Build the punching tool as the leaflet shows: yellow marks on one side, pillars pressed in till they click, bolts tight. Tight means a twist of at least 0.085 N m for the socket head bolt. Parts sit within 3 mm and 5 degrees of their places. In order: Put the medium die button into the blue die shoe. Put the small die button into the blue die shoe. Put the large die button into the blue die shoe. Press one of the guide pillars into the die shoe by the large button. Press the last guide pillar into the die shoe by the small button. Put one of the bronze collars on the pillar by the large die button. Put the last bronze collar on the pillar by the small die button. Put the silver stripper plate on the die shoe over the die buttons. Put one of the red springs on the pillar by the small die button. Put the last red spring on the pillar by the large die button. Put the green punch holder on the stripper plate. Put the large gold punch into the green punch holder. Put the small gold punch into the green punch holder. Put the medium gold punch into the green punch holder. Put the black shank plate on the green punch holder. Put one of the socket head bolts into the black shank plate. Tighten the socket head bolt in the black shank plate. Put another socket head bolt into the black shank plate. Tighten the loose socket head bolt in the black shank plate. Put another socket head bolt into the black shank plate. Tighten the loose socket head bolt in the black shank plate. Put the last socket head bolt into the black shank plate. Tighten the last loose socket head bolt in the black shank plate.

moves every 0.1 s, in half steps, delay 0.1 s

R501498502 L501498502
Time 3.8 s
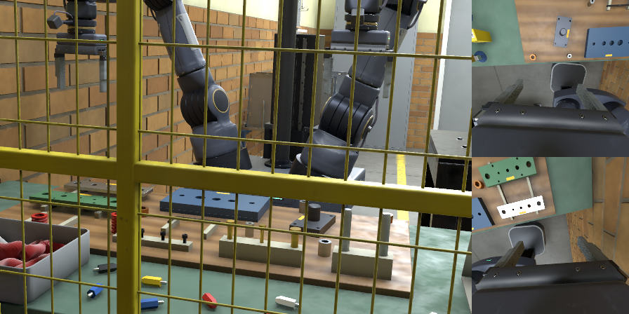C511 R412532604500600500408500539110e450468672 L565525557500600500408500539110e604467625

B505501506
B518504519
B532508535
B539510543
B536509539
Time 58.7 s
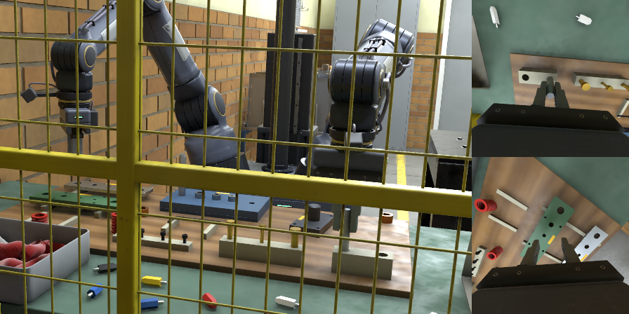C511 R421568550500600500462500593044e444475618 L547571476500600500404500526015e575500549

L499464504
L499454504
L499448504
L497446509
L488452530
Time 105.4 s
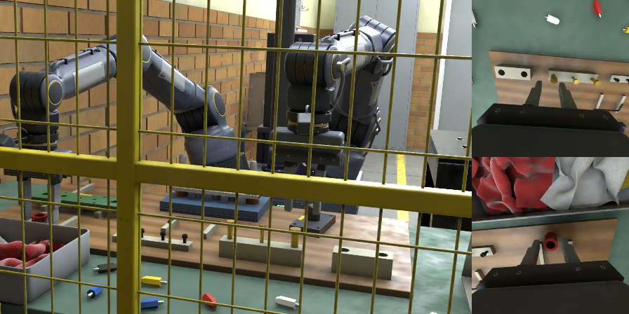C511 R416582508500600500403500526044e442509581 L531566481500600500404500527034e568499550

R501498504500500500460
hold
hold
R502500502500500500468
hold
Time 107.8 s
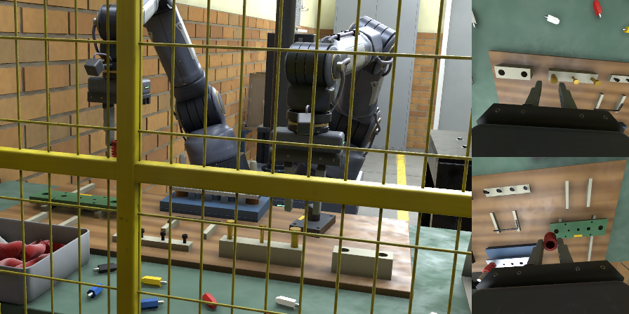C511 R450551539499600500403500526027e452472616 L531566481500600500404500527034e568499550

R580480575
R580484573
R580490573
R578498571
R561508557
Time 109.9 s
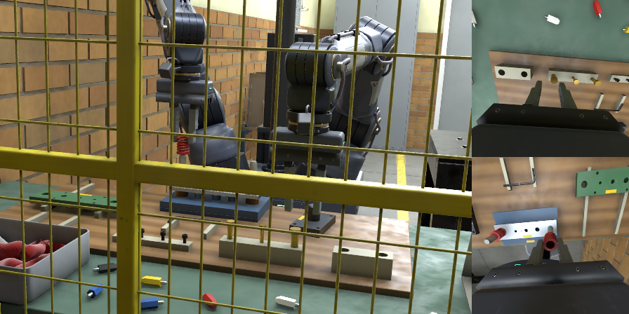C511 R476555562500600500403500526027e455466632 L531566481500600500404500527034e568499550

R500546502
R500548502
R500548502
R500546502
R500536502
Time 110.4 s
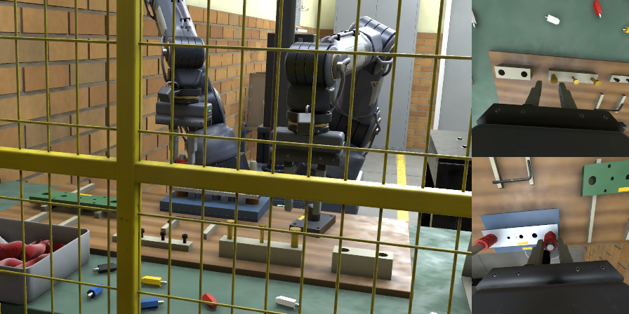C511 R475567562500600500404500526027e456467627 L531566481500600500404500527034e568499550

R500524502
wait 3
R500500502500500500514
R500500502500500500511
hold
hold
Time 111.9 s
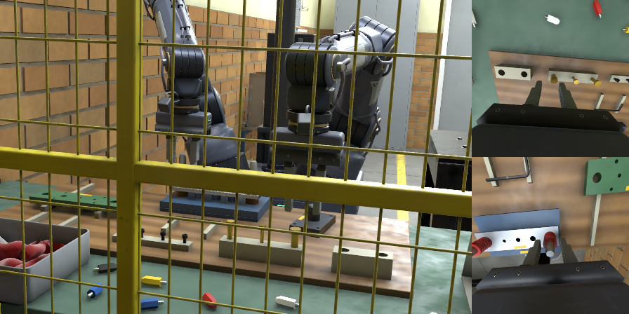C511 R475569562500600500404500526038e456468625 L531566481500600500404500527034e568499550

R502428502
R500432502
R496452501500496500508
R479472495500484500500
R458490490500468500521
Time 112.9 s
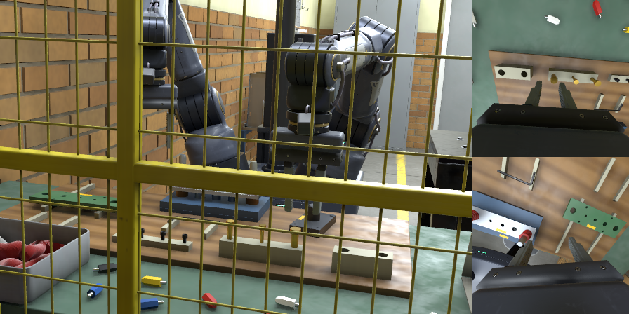C511 R454557555501600500405501469080e450469628 L531566481500600500404500527034e568499550

R407528476498426502500
R413532475498426500500
R415538477498428500500
R422550478500428502500
R430558480500430502500
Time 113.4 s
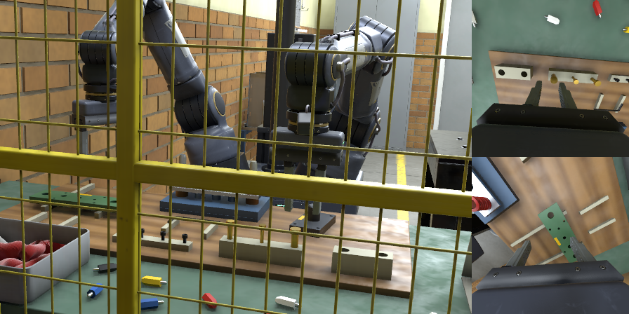C511 R433566549501600500438500422080e444474622 L531566481500600500404500527034e568499550

R453558487498440500500
R475550494498456500500
R492534499498474502500
R498520500498488502500
R500506502
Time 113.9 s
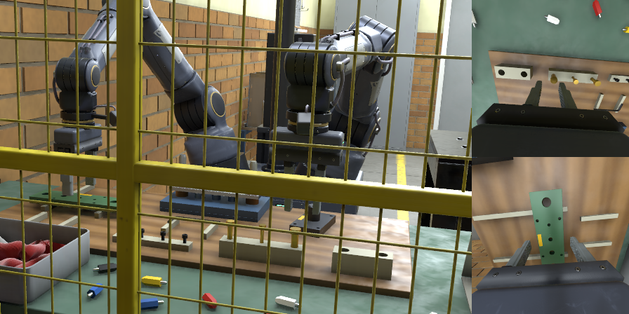C511 R424578547500600500474500403080e436481614 L530566481500600500404500527034e568499550

R502502502500500500500
hold
hold
hold
R500512502
R502524502
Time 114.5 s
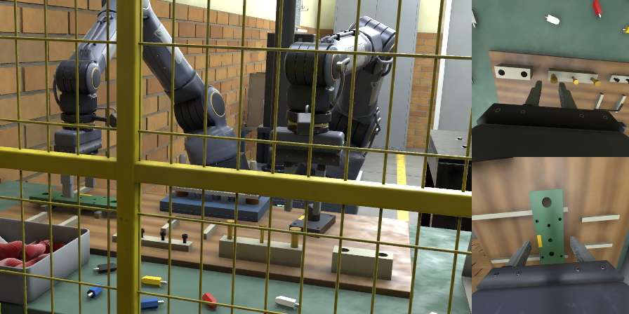C511 R424579547500600500474500403080e436481614 L530566481500600500404500527034e568499550

R503530504
R502522502
R500512502
hold
hold
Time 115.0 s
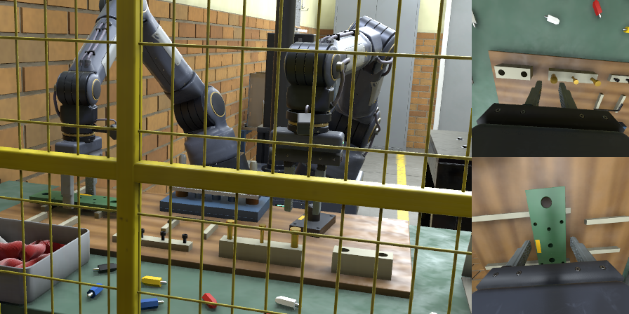C511 R424585547500600500474500403080e435483612 L530566481500600500404500527034e568499550

R502498502500500500460
R502498502500500500460
R502498502500500500460
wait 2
R500498502500500500460
R500498502500500500490
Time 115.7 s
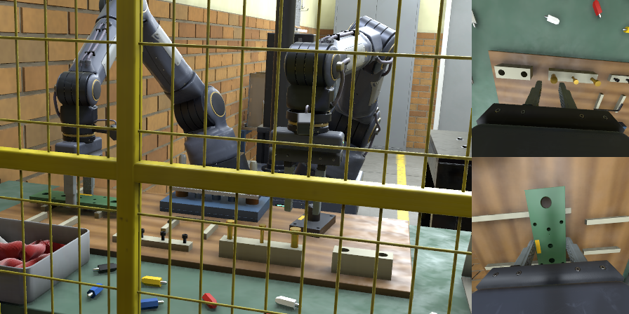C511 R424585547500600500474500403060e435483612 L531566481500600500404500527034e568499550

R500498502500500500490
R500498502500500500490
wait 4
R500484502
R504468501
R518436501
R537412504
R560402509
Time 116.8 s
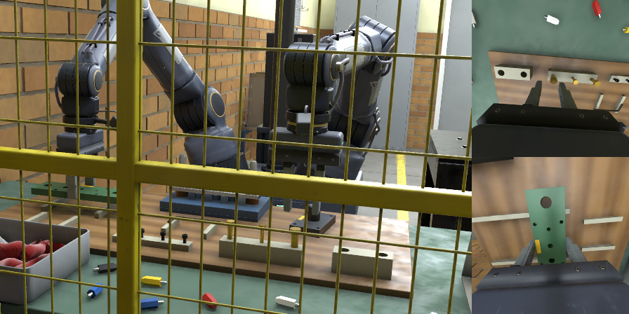C511 R426578547500600500474500404060e437481614 L530566481500600500404500527034e568499550

R577412512
R593428514
R597442515
R603450514
R601456515
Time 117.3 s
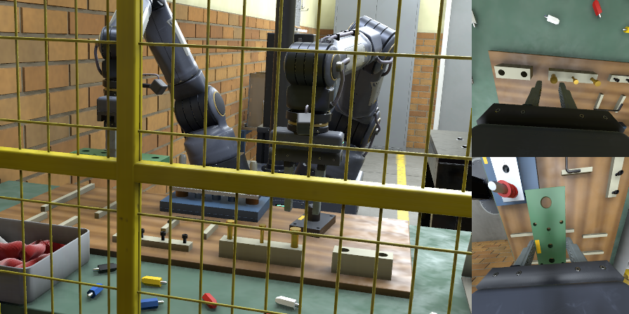C511 R447561550500600500474500404060e444473623 L530566481500600500404500527034e568499550

R604460516
R608466518
R606472516
R608476516
R604482516
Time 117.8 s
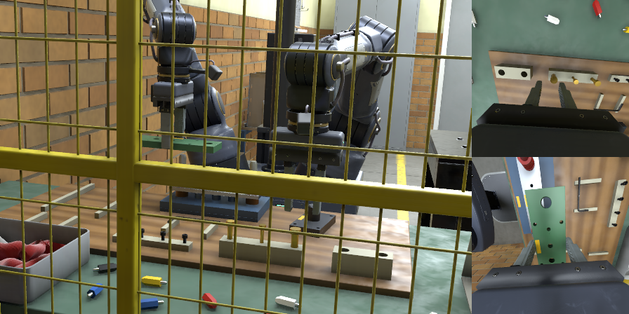C511 R476553554500600500473500404060e452469625 L531566481500600500404500527034e568499550

R604490516
R581504514
R558512509
R529514506
R509508503
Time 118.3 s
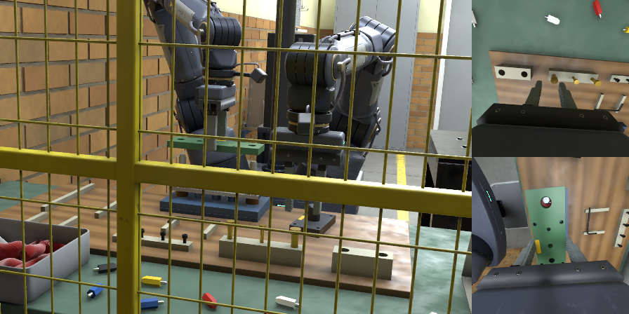C511 R494556557500600500474500403060e456469620 L531566481500600500404500527034e568499550

R500502502
hold
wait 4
R498492502
hold
hold
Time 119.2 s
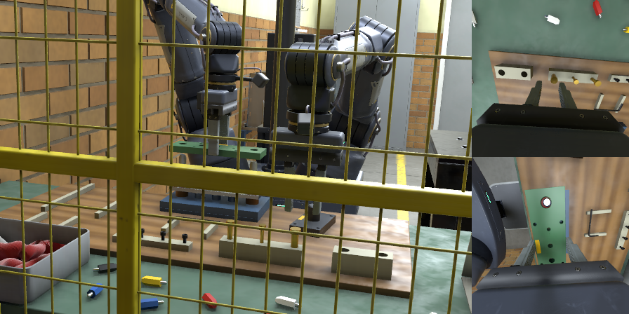C511 R494557557500600500474500403060e456469620 L531566481500600500404500527034e568499550

hold
R500498502
R502506502
R500518502
R500524502
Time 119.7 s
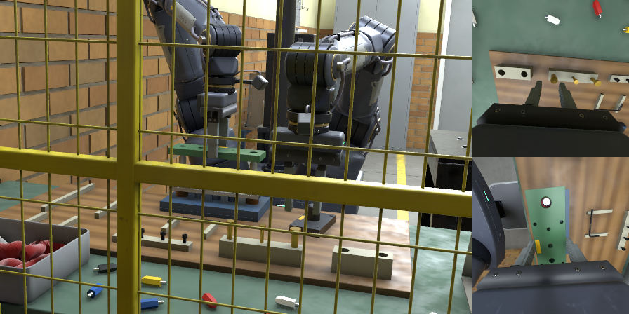C511 R494559557500600500474500403060e456470619 L531566481500600500404500527034e568499550

R500528502
R500528502
R500518502
R500508502
hold
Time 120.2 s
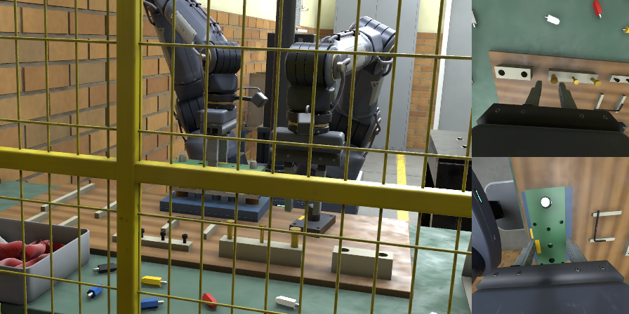C511 R494567557500600500474500403060e457471615 L531566481500600500404500527034e568499550

R501494504
hold
hold
R500500502500500500514
R500500502500500500510
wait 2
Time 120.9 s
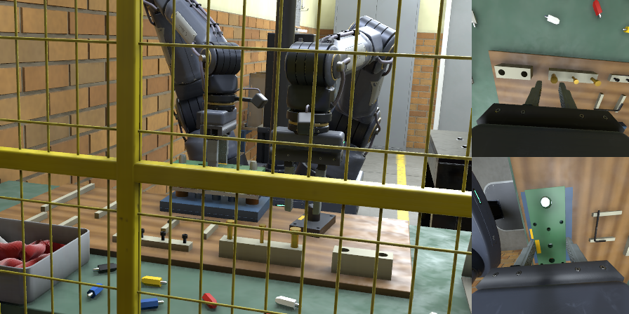C511 R494567557500600500474500403067e457471615 L531566481500600500404500527034e568499550

hold
hold
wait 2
R500486502 L500490502
R498474502500500500496 L499486504
R493464497500496500500 L495494505
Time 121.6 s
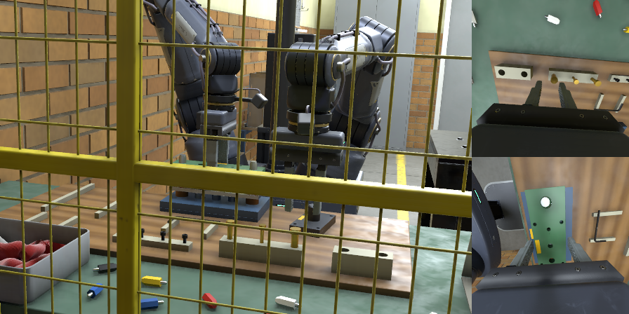C511 R494567557500600500474500403070e457471615 L531565481500600500404500527034e568499550

R482464489500488500486 L489508508
R461468470500478500500 L489522506
R440476453500470500489 L491526505
R428484442500466500500 L494520503
R426492439500464500489 L498512502
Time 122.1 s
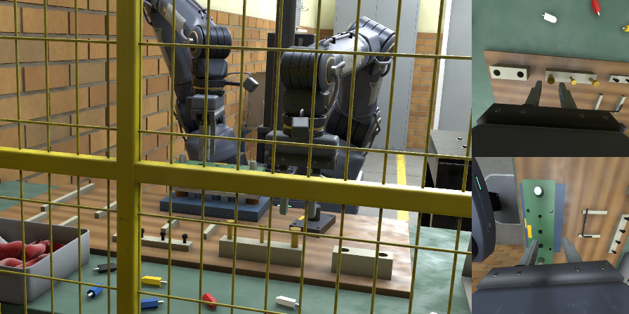C511 R485559549500600500490500400045e453472615 L528569482500600500404500527034e567499550

R422494437498464500500
R424498439498464500492
R422500439498464502500
R424502439498462502500
R424504437500462500500
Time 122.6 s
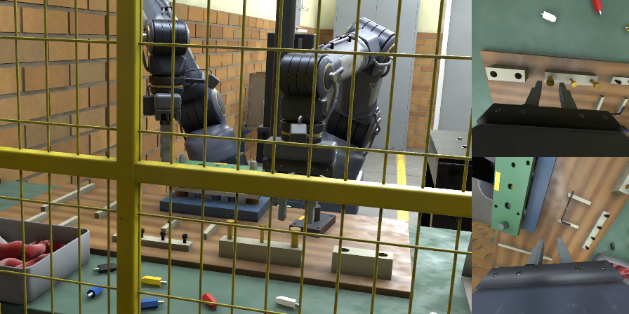C511 R467558535500600500519500402026e448478608 L528570482500600500404500527034e567500550

R424508439500462500500
R424512439498464500500
R424512439498464500500
R426518439498464500500
R431524444500464502500
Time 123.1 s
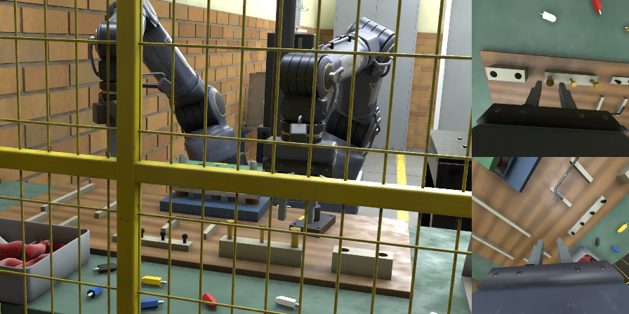C511 R445561517501600500553500415026e442493593 L528570482500600500404500527034e567499550

R442528454498470502500
R459528468498476500500
R479522483498484500500
R491516493
hold
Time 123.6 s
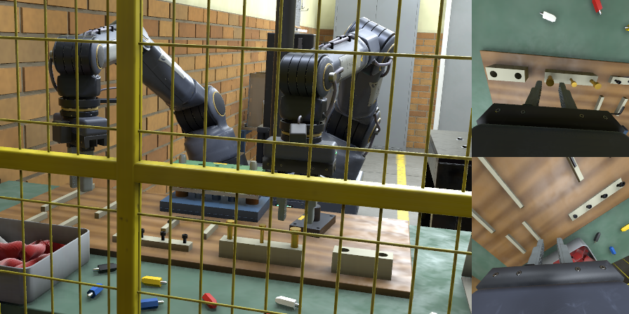C511 R434568507501600500570500429026e440503586 L528570482500600500404500527034e567499550

R500500502500498500500
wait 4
R502498502
hold
hold
hold
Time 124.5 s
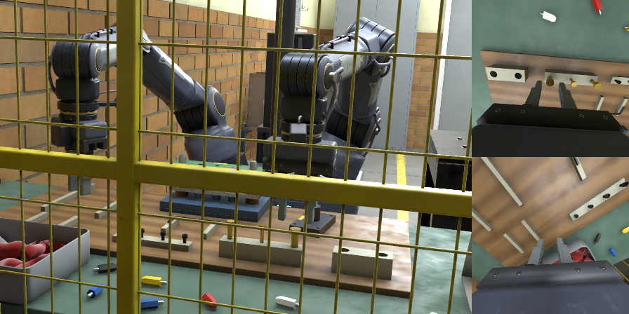C511 R434568507501600500571500429026e440503585 L528570482500600500404500527034e567499550

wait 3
L501510504
L501520504
L503524504
L502518502
L502510502
hold
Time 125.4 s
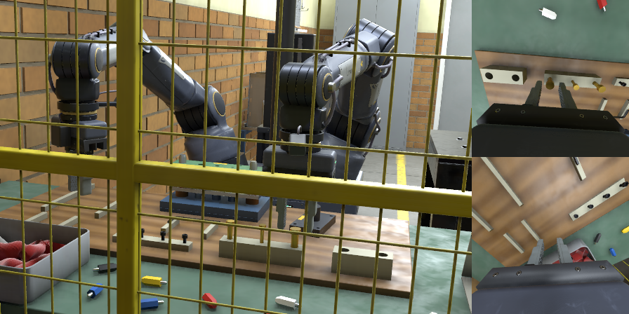C511 R434568507501600500571500429026e440503585 L528574482500600500404500527034e567500549

hold
L500498502500500500466
hold
hold
hold
hold
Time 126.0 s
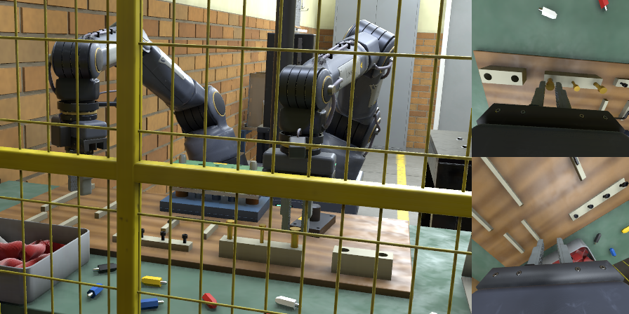C511 R434568507501600500571500429026e440503585 L528575482500600500404500527017e567501549

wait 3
L500492502
L500482502
L500468502
L501458504
L499442506
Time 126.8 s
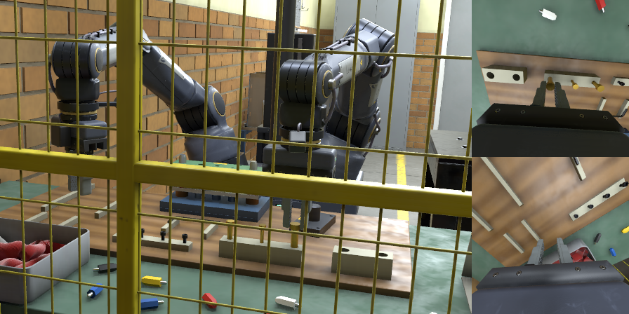C511 R434568507501600500571500429026e440503585 L528571482500600500404500527016e567499550

L494428513
L483420535
L472422557e501460530
L461430577e504454538
L458444583
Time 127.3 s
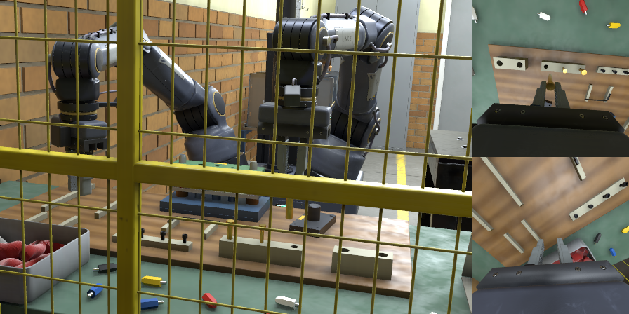C511 R434568507501600500571500429026e440503585 L524553490500600500404500526016e567490557

L455454588
L453460588
L450464593
L452470594
L450474597
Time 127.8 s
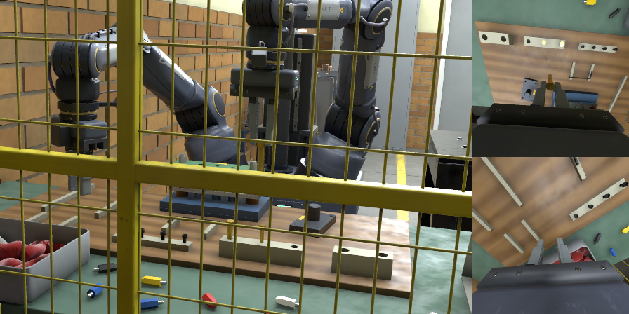C511 R434568507501600500571500429026e440503585 L511542512500600500404500526016e567479569

L452476594
L450478595
L450482595
L450486597
L448490597
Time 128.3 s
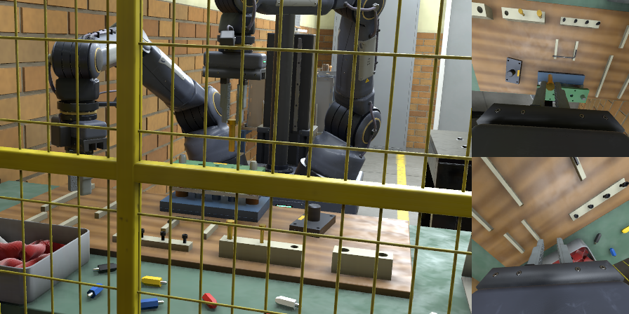C511 R434568507501600500571500429026e440503585 L498537536500600500404500526016e565473579

L450494595
L453502590
L463510576
L476518552
L488518526
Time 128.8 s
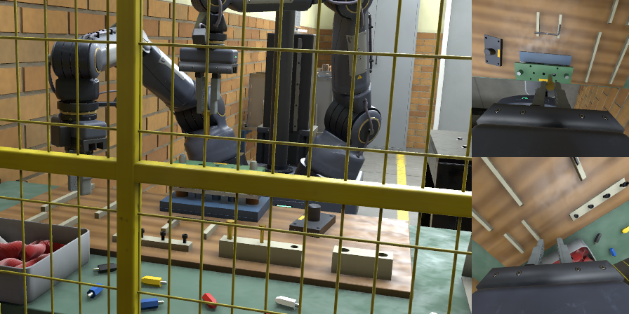C511 R434568507501600500571500429026e440503585 L487538557500600500404500526016e560471584

L496516511
L502508502
hold
hold
hold
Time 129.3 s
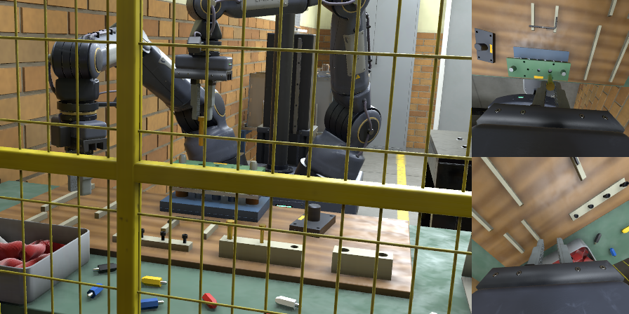C511 R434568507501600500571500429026e440503585 L485541559500600500404500527016e560471584

hold
hold
hold
L504498499
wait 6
L500510502
L500524502
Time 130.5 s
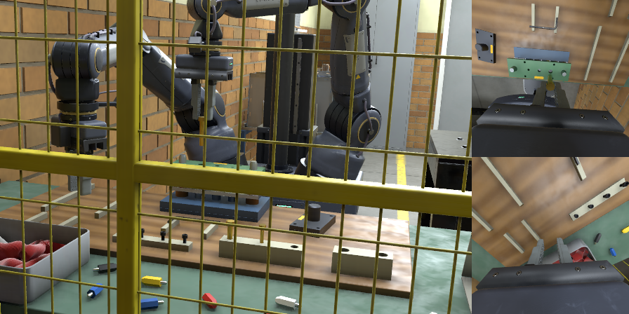C511 R434568507501600500571500429026e440503585 L486541559500600500404500527016e560471584

L500538502
L500540502
L502534502
L502522502
L502510502
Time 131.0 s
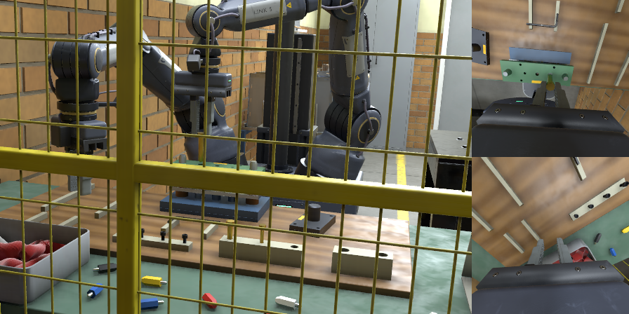C511 R434568507501600500571500429026e440503585 L485550559500600500404500527016e558472583

L500504502
L502504502
L503506504
L502504502
hold
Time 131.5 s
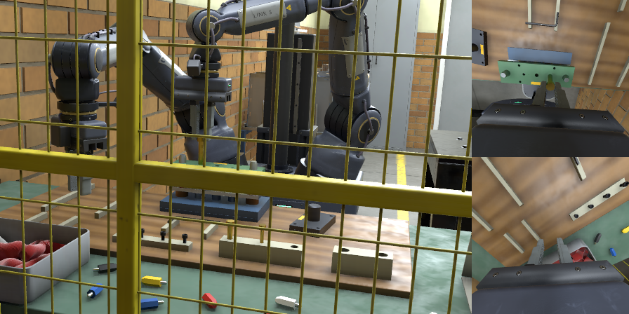C511 R434568507501600500571500429026e440503585 L485552559500600500404500527016e558473582

hold
hold
L502510502
L503522504
L502532502
L502536502
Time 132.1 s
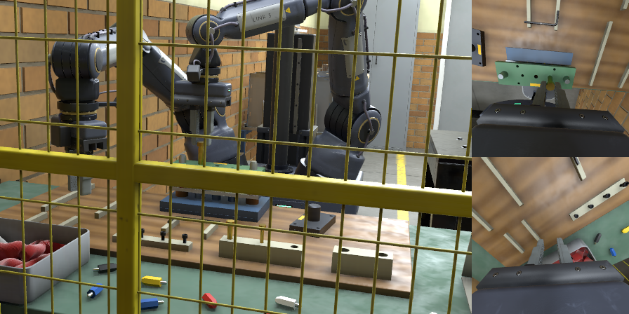C511 R434568507501600500571500429026e440503585 L485555559500600500404500527016e557473582

L502540502
L502536502
L502528502
L502518502
hold
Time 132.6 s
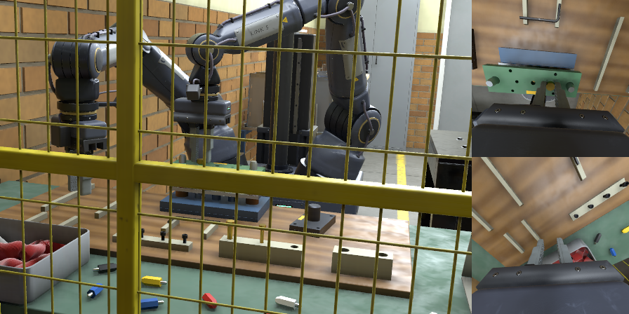C511 R434568507501600500571500429026e440503585 L485564559500600500404500527016e555475580

hold
hold
L502502502500500498514
L502502502500500498509
hold
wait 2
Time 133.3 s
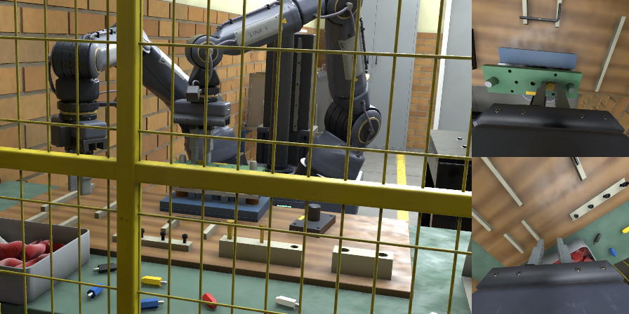C511 R434568507501600500571500429026e440503585 L485564559500600500404500527025e555475580

hold
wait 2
L502486502
L502474500500500502504
L506468487e515498494
L514468472e516502487
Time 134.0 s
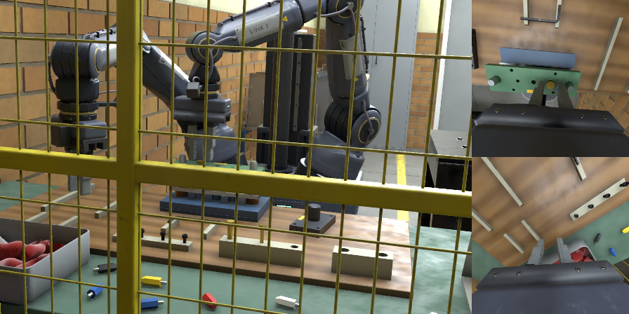C511 R434568507501600500571500429026e440503585 L486561559500600500404500527026e556474580

L526474443
L535480422
L539488409
L540494407
L540500407
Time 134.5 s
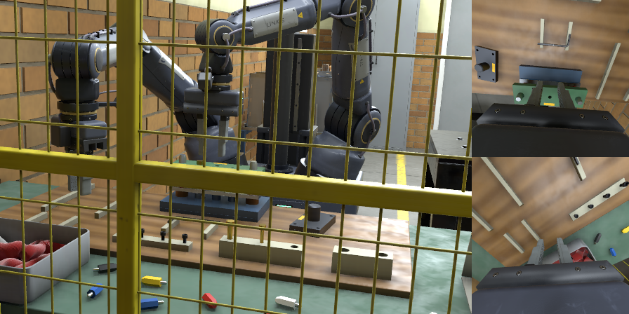C511 R434568507501600500571500429026e440503585 L492556542500600500404499527029e560476576

L542502405500498498504
L540504407
L538506407498500500500
L540508405
L540512405500500500497
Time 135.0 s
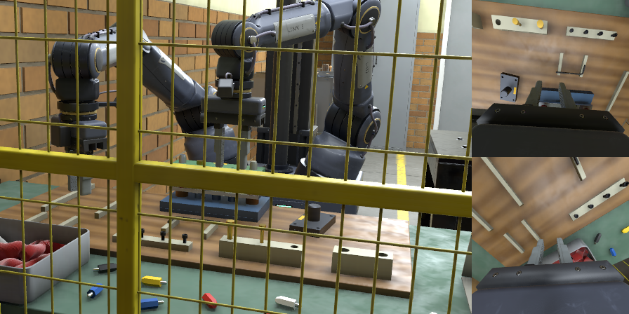C511 R434568507501600500571500429026e440503585 L503558514500600500403500526033e562484565

L538514407500500500500
L540520407
L539526411
L536532418
L527534437
